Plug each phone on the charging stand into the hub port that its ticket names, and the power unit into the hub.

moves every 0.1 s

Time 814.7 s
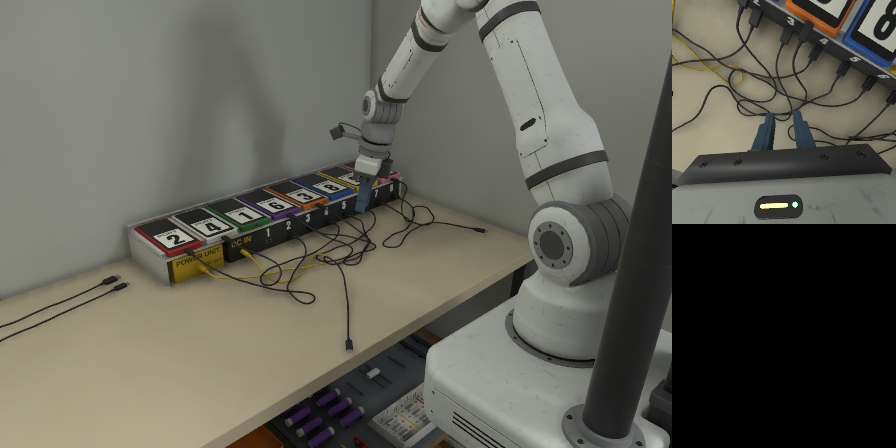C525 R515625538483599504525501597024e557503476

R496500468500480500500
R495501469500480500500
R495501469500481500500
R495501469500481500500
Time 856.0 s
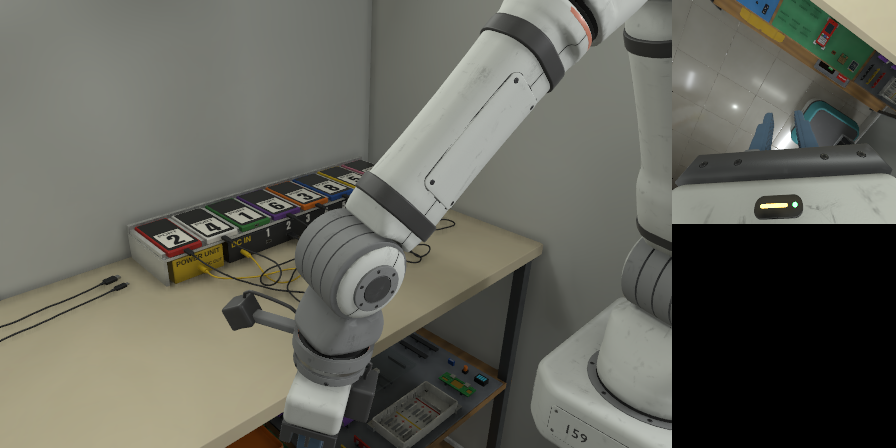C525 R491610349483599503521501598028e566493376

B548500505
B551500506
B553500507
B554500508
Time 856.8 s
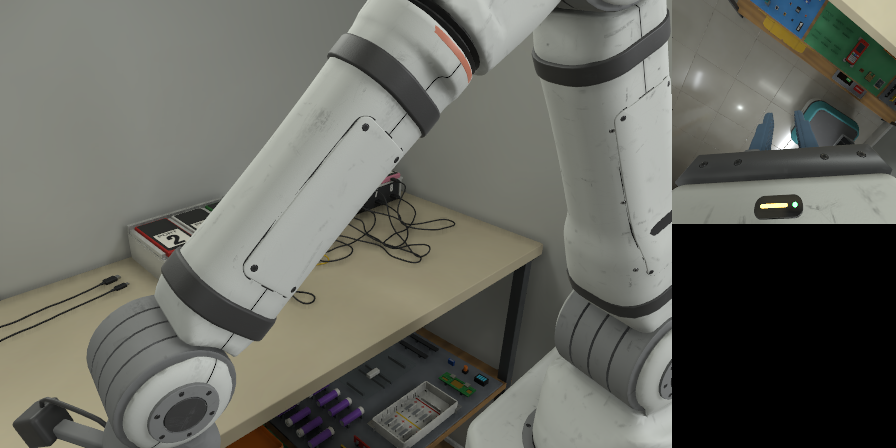C525 R462611316483599502516501599028e536493347

B549501507
B545502505
B541502504
B537502502
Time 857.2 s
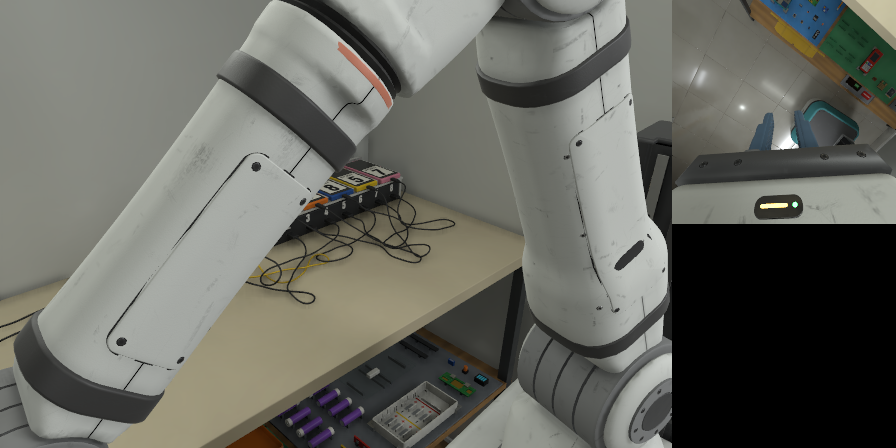C525 R451611300483599501514501599028e523493333

B531502499
B525502497
B518503497
B512503497
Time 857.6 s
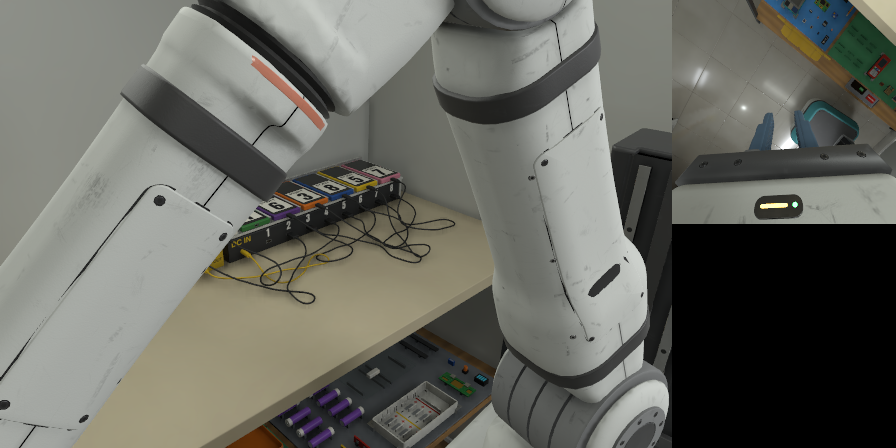C525 R444611292483599501513501599028e516493325

hold
B502503493
B501503488
B502502480
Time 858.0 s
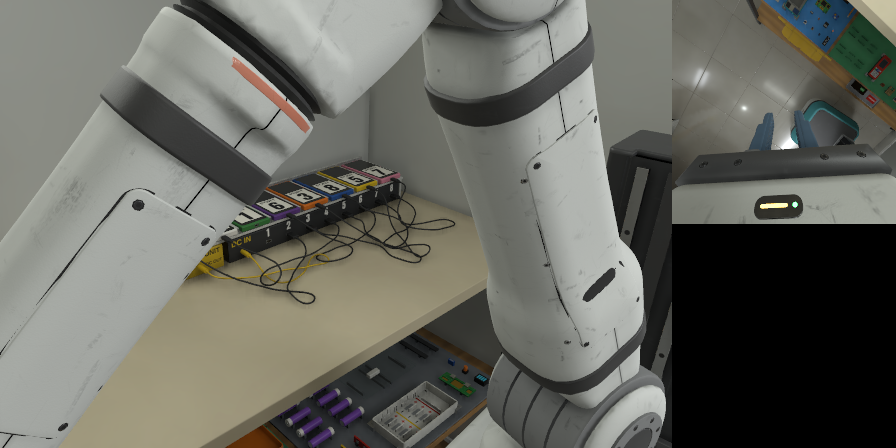C525 R443610291483599501513501599028e515493324

B503502472
B504502463
R500500501 B505502453
B506501443
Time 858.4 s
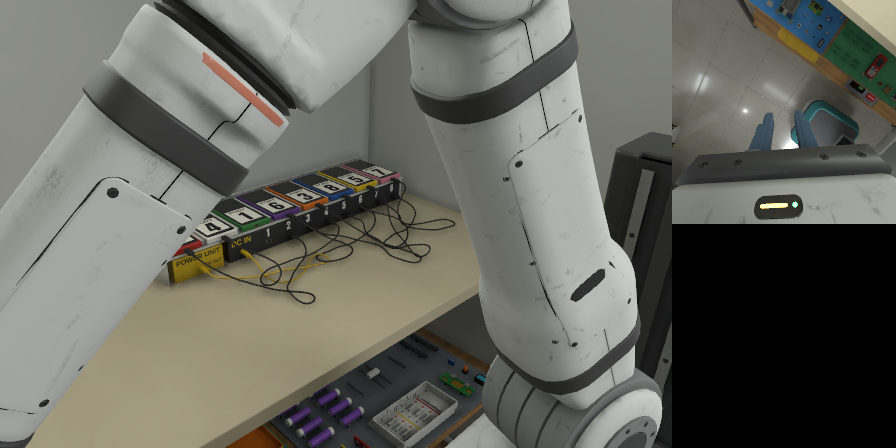C525 R438610297483599502519501598028e512493326

R499500501 B507500434
B508500426
B509499417
R499501501 B510498408
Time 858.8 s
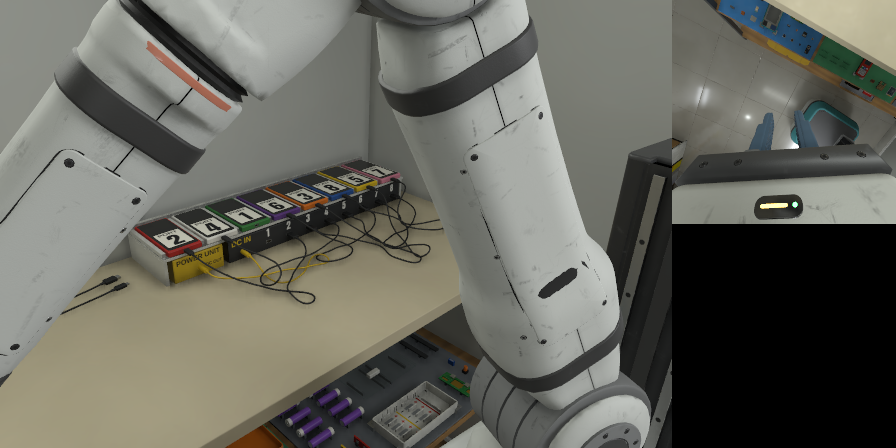C525 R430610311484599504532501595028e507493330

B510497400
R500500501 B512495396
B512494392
R500500501500501500500 B513493386
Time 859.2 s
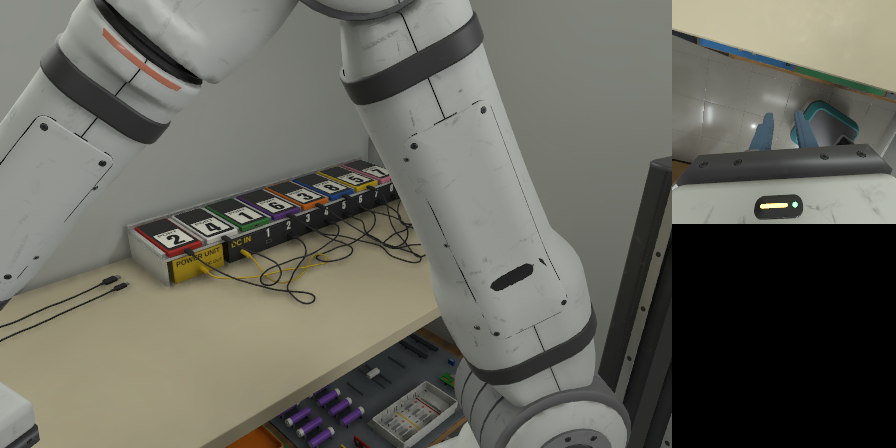C525 R421611335485599508550501587028e501493338

B513491383
B514489382
B513488382
B513486384
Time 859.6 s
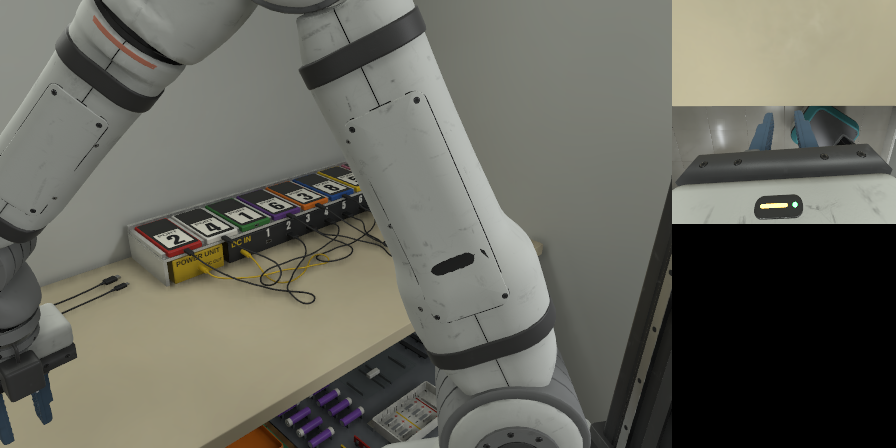C525 R417611364488599511569501572028e496493349

B516481393
B516480399
B514482398
B515478401
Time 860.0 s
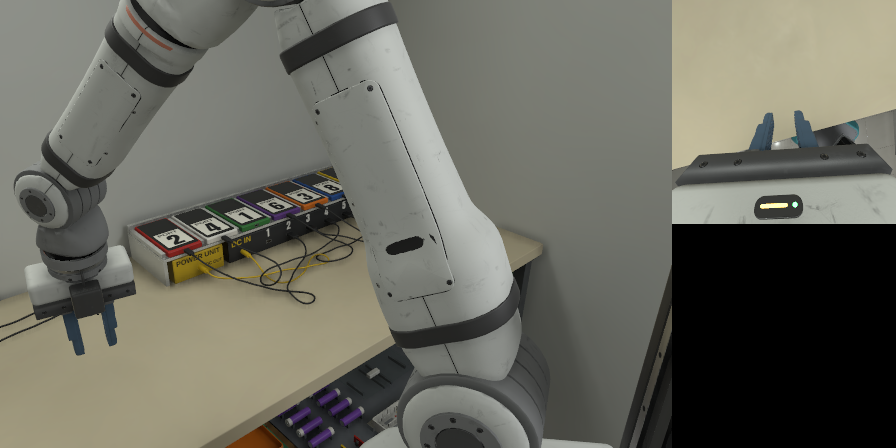C525 R423611399491599514587501549028e493493363

R499500501 B516474410
B512477408
B511476409
B513469424
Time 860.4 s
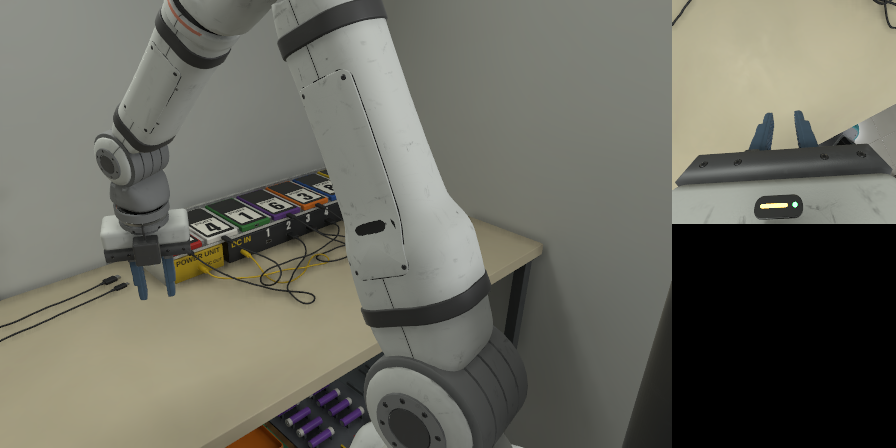C525 R435610429495599516597501525028e492493376

B510470424
B508470422
B512465431
B510464435
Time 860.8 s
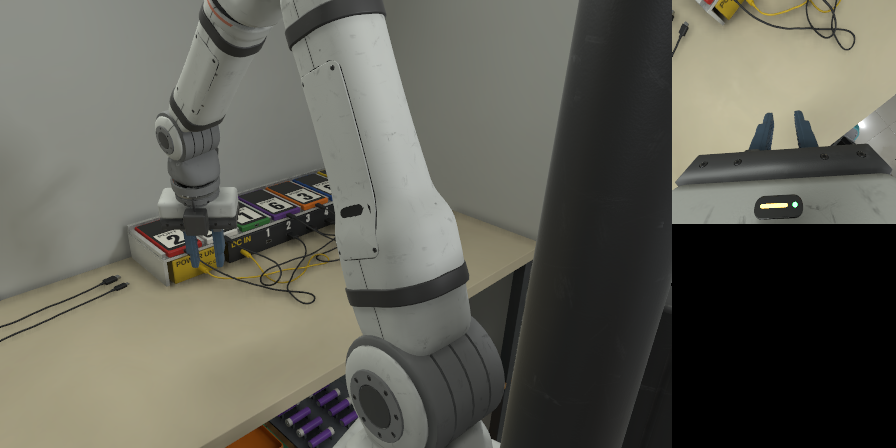C525 R451610454499598517600501501028e494493387

B506467438
B505464447
R499499500 B505459458
B502460460
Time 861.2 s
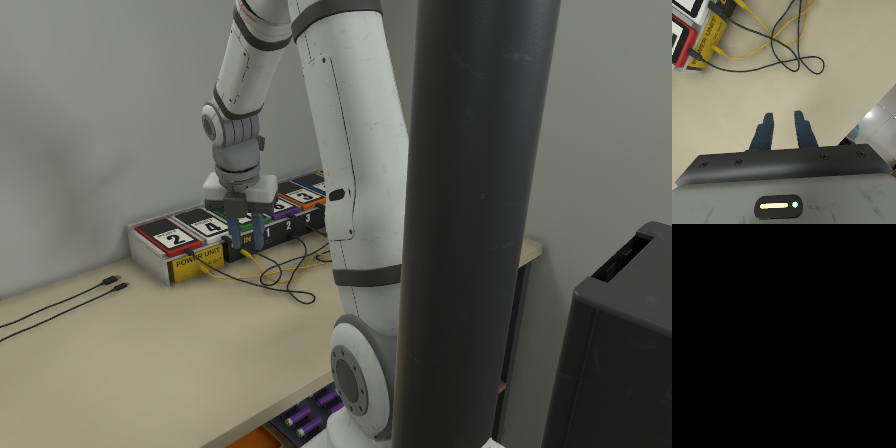C525 R465611469502599516599501485028e496493395

R500499497500499500500 B501459463
R500498497 B501457473
B501456478
B500456480
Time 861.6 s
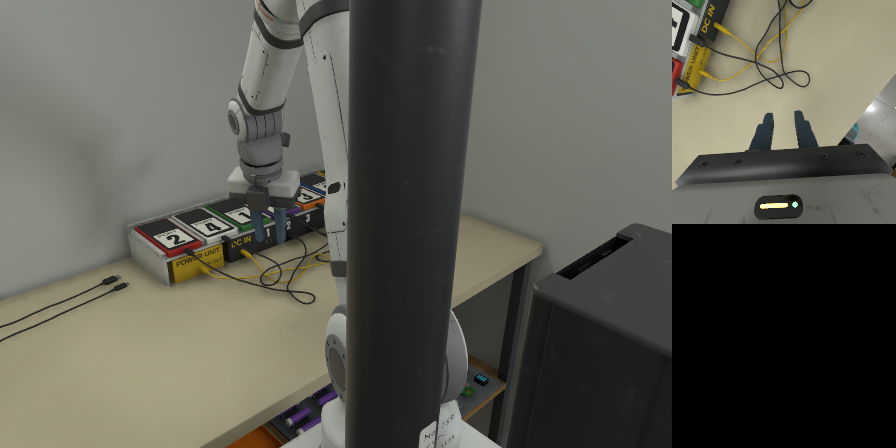C525 R473611474503599516597501477028e498493399

B500455487
hold
hold
hold
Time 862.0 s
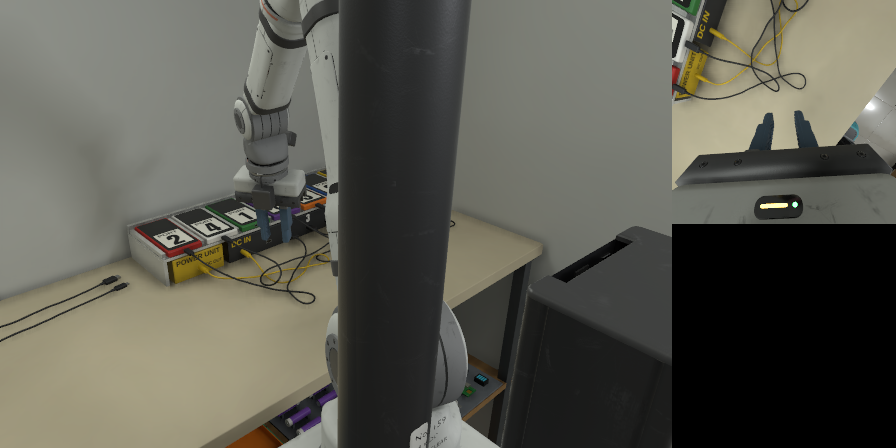C525 R475611475503599516597501476028e499493399

hold
hold
hold
hold
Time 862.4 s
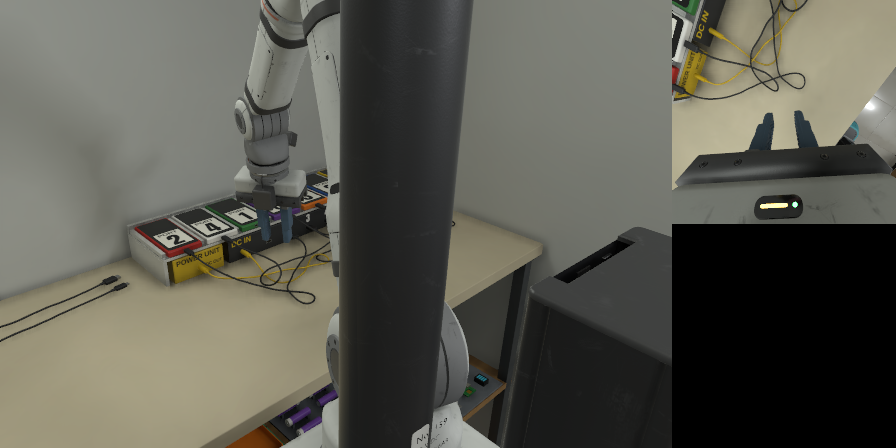C525 R475611474503599516597501476028e499493399

hold
hold
hold
R499500500
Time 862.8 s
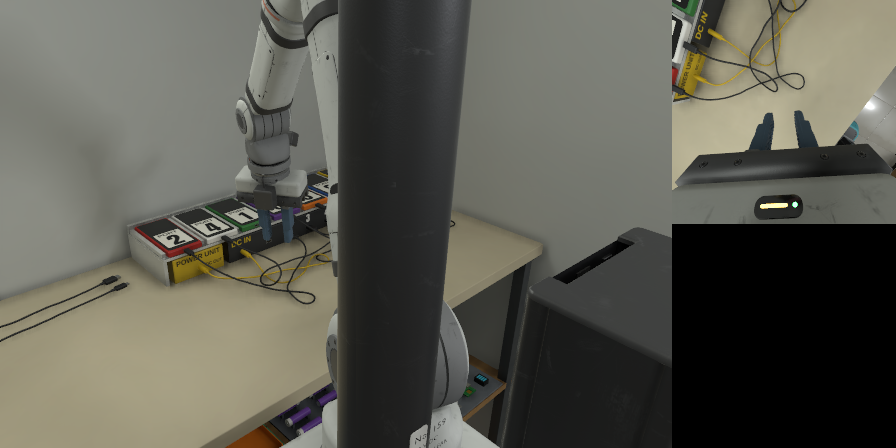C525 R475611474503599516597501475028e499493399

R498500500 B500500500
R494500500500501500500
R486501501500503500500
R471501502500504500500
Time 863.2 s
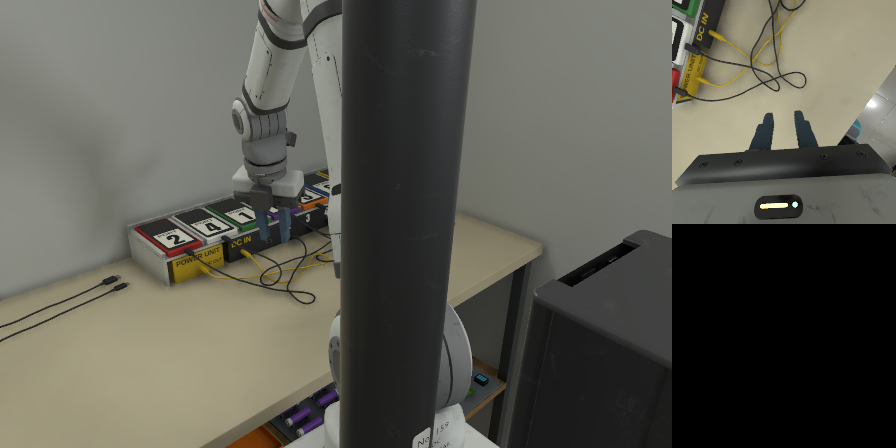C525 R474611474503599516596501473028e499494399

R459504503500505500500
R453506503500506500500
R452508504500507500500
R452508505500507500500
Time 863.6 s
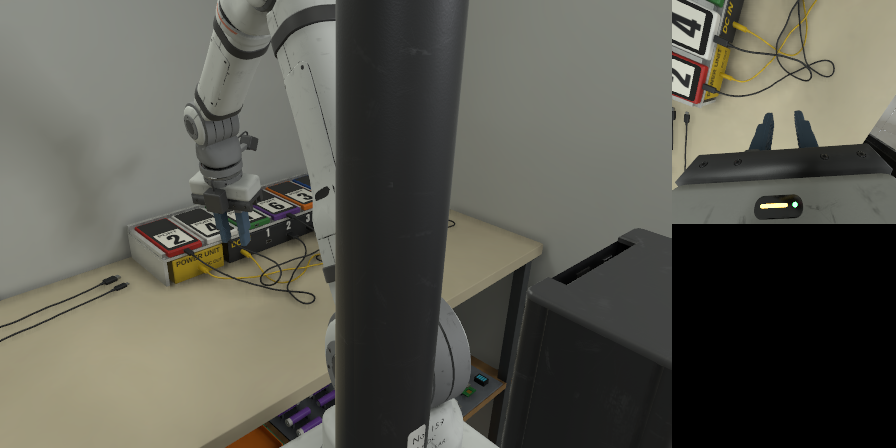C525 R454613477506599516593500464028e489498404

R453507506500507500500
R453507506500507501500
R452507506501507501500
R452506505501507500500
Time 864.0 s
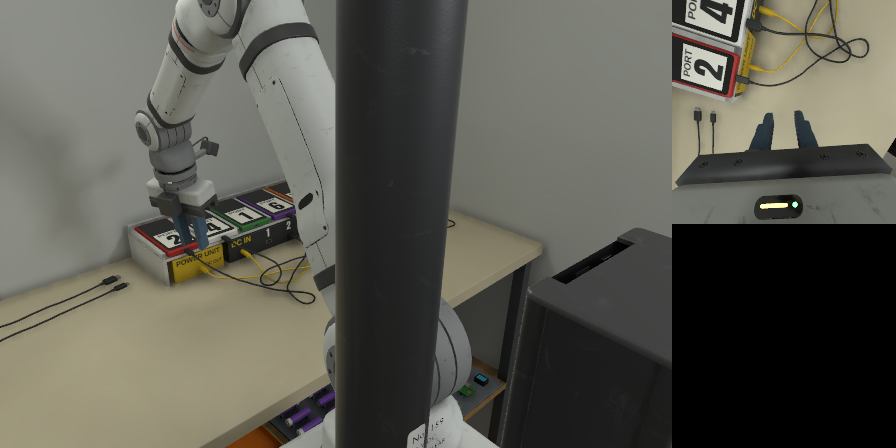C525 R435616479507599516589501455028e478505409

R453506504500507500500
R453507504500507500500
R452508505500507501500
R452507506500507501500
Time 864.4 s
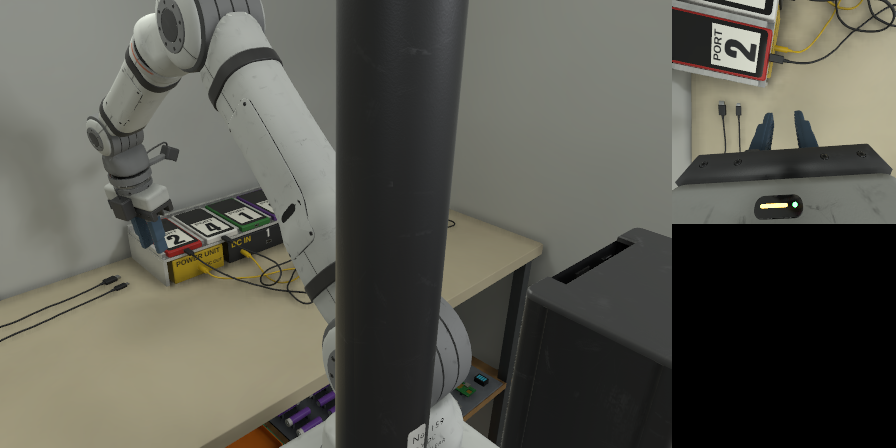C525 R416619481509599514584500446028e466514413

R454509510500507500500
R458513515501507500500
R463519520501506500500
R468522523500505501500
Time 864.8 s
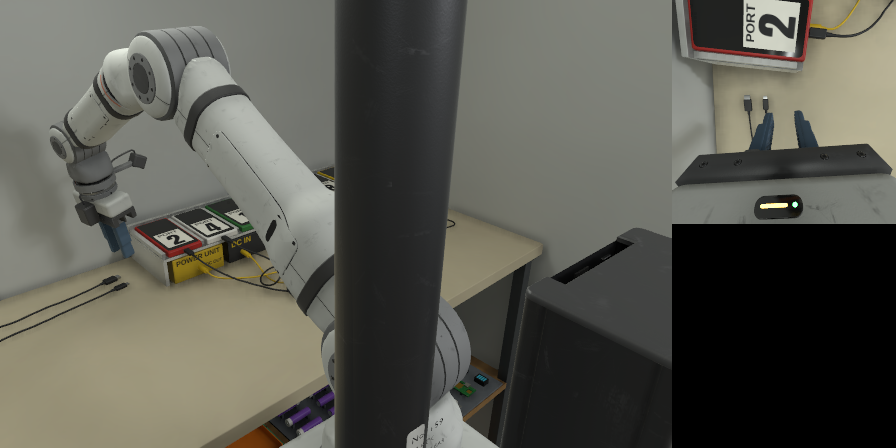C525 R399625487511598514579500439028e455528418

R472525525500504501500
R472525526500504501500
R473525524501503500500
R477525519501503500500
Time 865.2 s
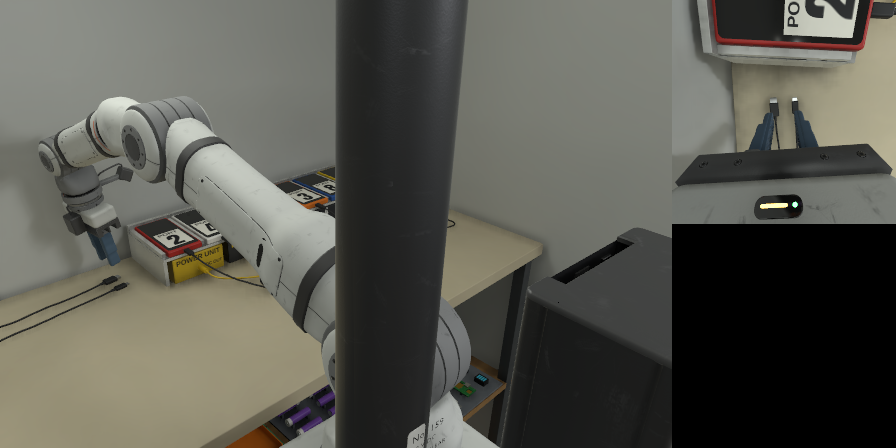C525 R388635497511598513576500435028e447551426

R485523512
R493517506
R498509502
R500503501
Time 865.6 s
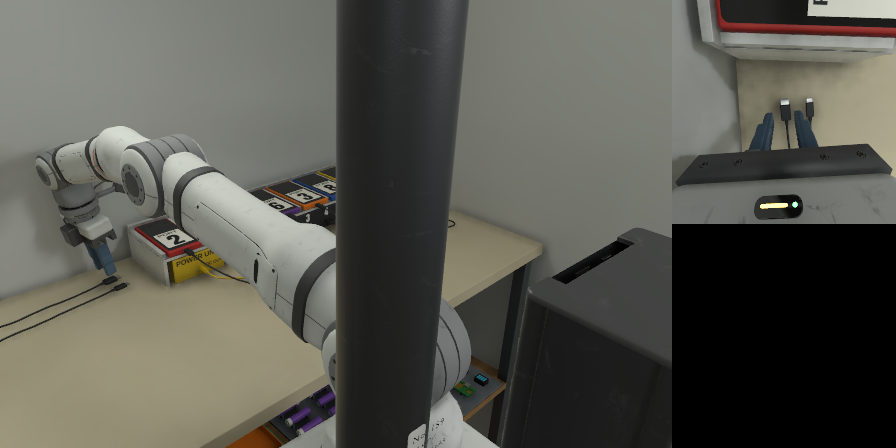C525 R385641499511598513575500434028e444564428

hold
hold
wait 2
R500501500
R500502500
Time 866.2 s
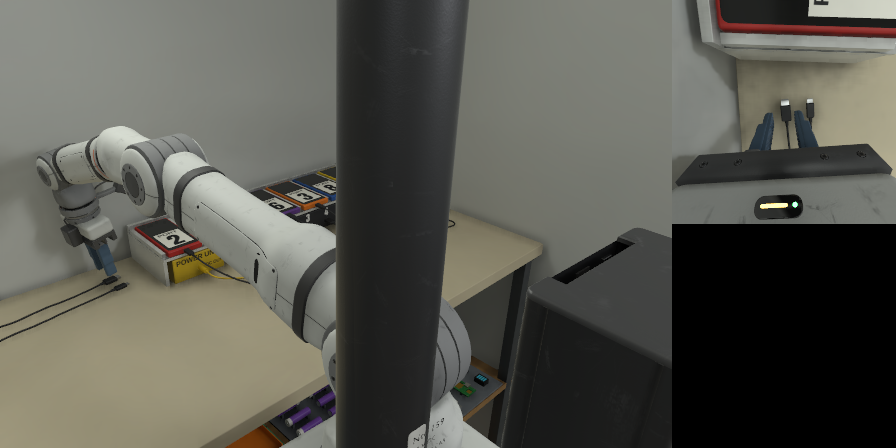C525 R385641499511598514575501434028e444564428

R500504499
R501505499
R501506499
R500506499
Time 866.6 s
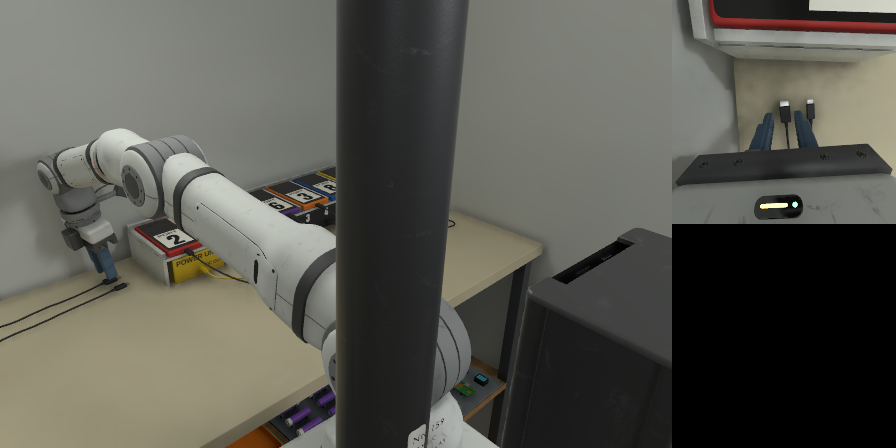C525 R386643499511598514575501434028e444564428

R500507499
R500507499
R501506499
R501505499
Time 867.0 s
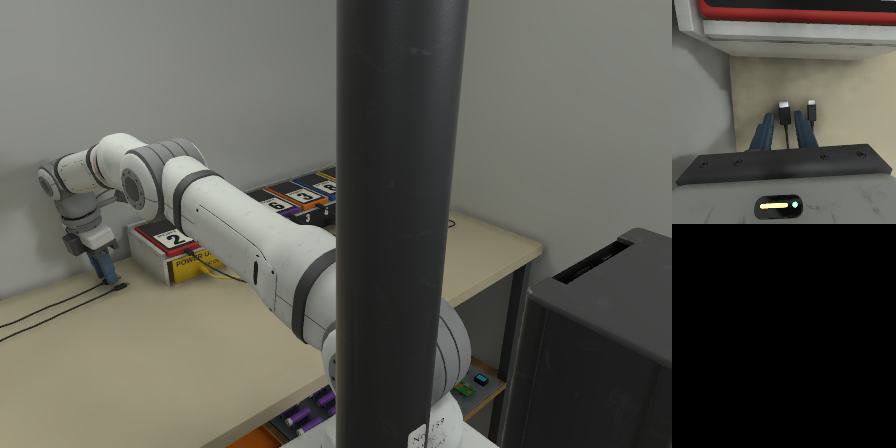C525 R386646499511598514575501434028e444565428

R500503499
hold
R500500500
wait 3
R500500500500500500472
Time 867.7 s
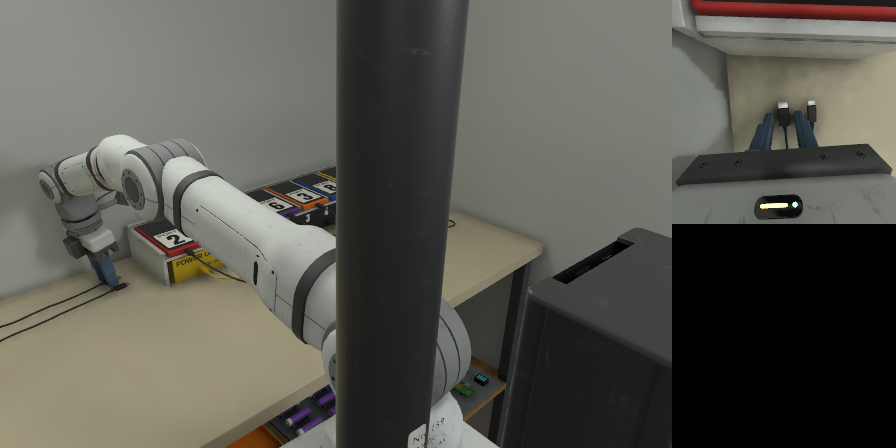C525 R386647499511598514575501434028e444566428

hold
hold
hold
hold
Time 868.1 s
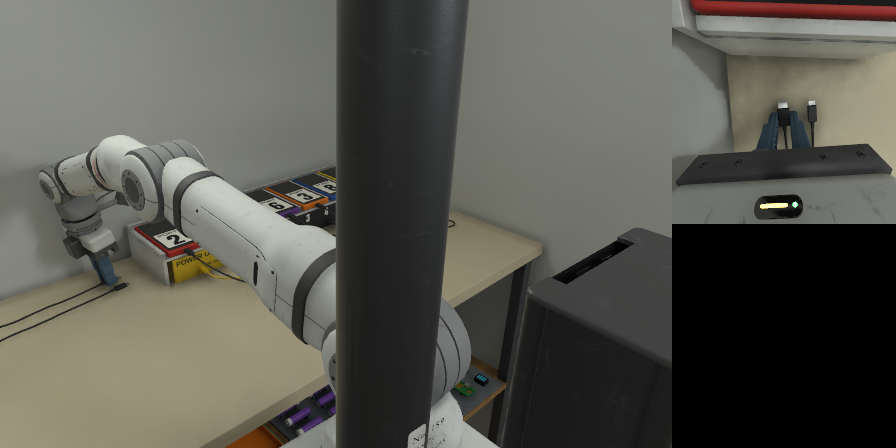C525 R386647499511598514575501434015e443566428

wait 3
R500496499
R501490499
R503481497500499500500
R506473495500498500500
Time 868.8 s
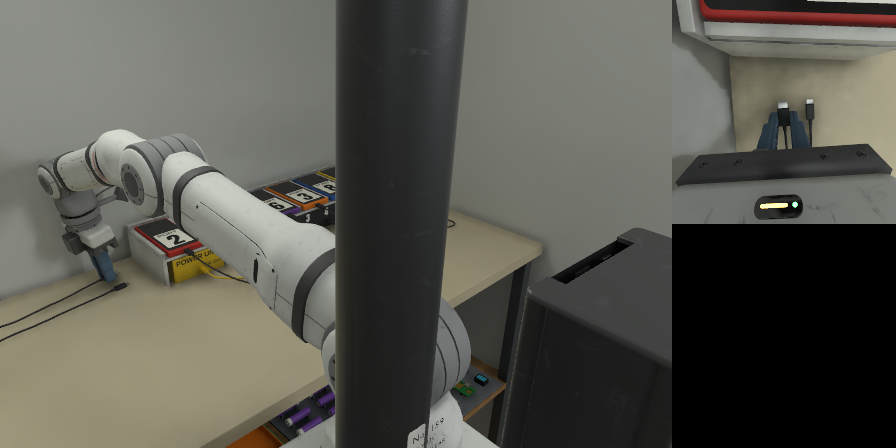C525 R386645498511598514575501434015e444562428

R512469490500495500500
R518469484500493500500
R524476478499491500500
R526483475499489500500
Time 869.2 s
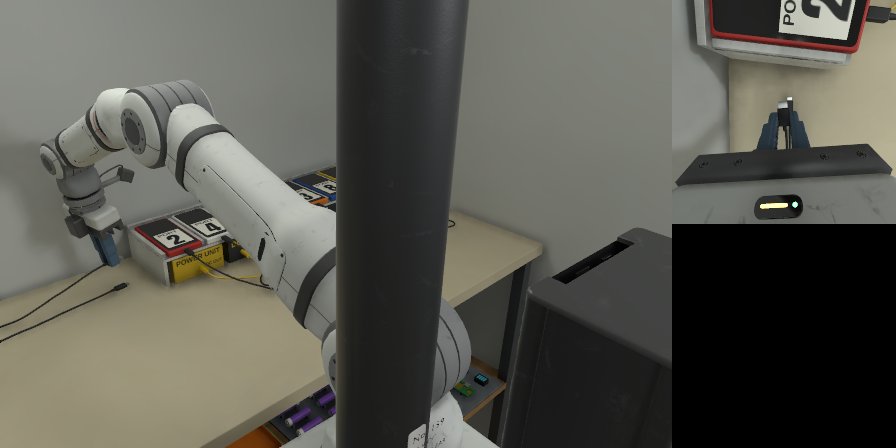C525 R392632493509598515581501441015e449542423

R529489474500488500500
R531491474500488500500
R532492474500488499500
R533492475499488499500
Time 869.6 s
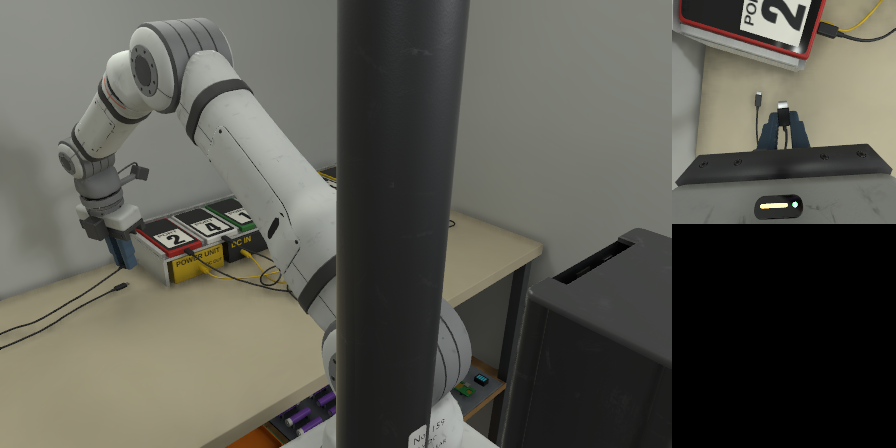C525 R404629482507598516590501456015e457524416

R534492480499488499500
R536491486500488500500
R538493494500487500500
R540495500500487500500
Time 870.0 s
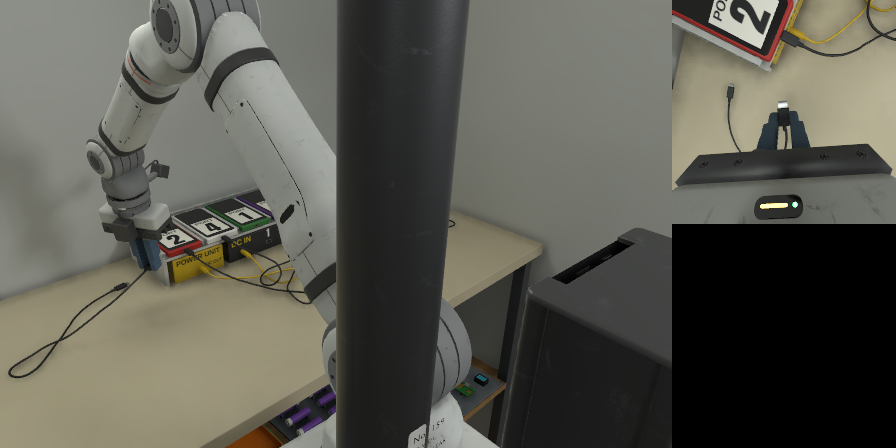C525 R418625476504598517596501472015e467513411

R541496504499488499500
R542496506500488499500
R542497507500488500500
R542497508500488500500
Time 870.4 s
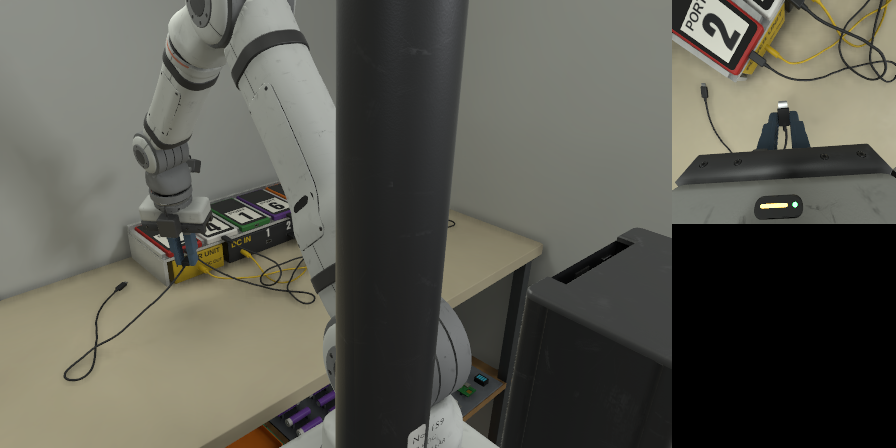C525 R435624478501598517599501489015e476507411

R540498510500489500500
R538499513500488499500
R537499517500488499500
R536499521500488500500
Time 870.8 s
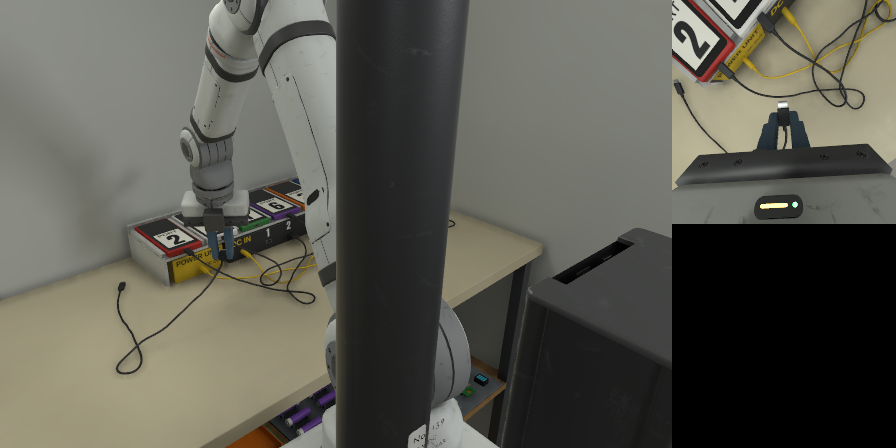C525 R450624483498598517600501506015e485504412

R533500525500488500500
R529502527500488500500
R527503530500488500500
R527503532500488500500
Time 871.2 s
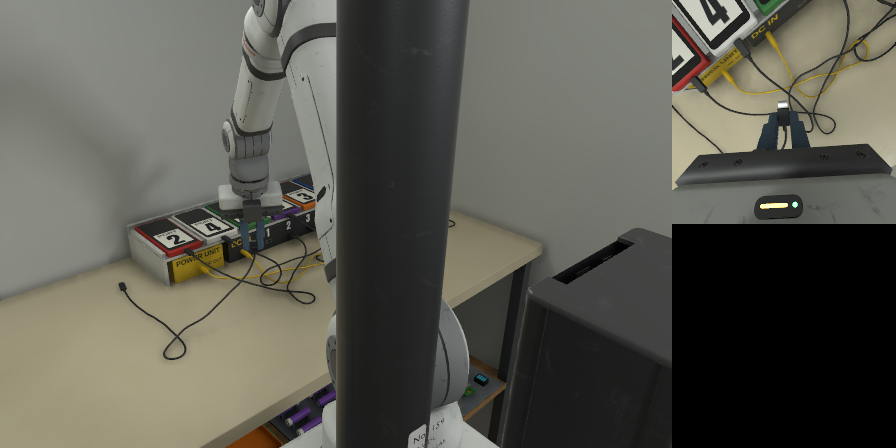C525 R461624492496599516598501520015e491506418

R530503532501488499500
R531504531501488499500
R528506532501488500500
R523510534500487500500
